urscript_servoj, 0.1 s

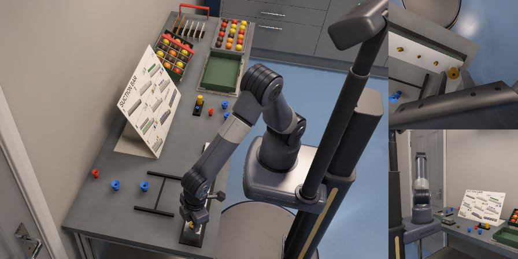R joints -56 41 90 0 49 -166, 311 374 87, 0 0 -100, -66 75 0, 35. Torso joints 554. Base. Camera 204 1053 1213, 13 -70 -71, -97 -22 5
servoj([-0.9766, 0.7142, 1.5719, 0.0045, 0.8562, -2.8938])
rq_move(173)
set_torso([0.554])
set_base([0.000, 0.000, 0.0000])

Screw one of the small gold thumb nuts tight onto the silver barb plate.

servoj([-0.9781, 0.7126, 1.5738, 0.0001, 0.8529, -2.8858])
